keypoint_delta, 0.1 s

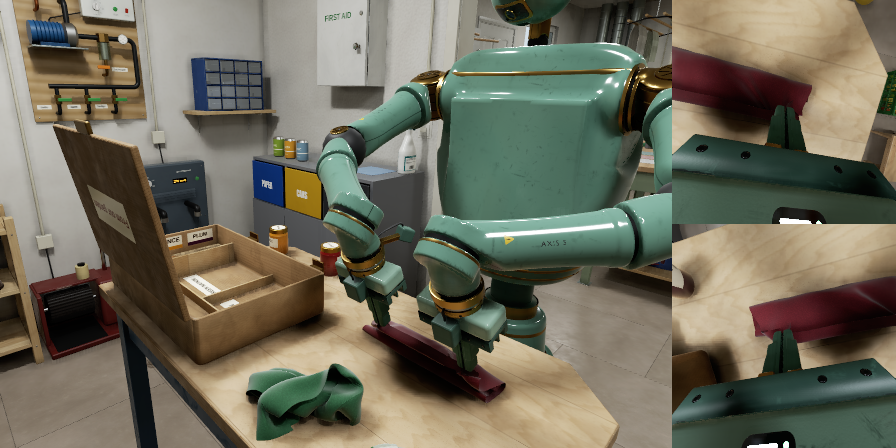R 85 378 672, 27 93 25, 68 0 -74, 2. L 199 378 549, 26 93 25, 68 1 -73, 2. Base. Camera 438, 0 30 95, 100 -1 0

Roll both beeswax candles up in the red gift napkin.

R494518495508497501502497508 L494519495503496507509497500 B500500500
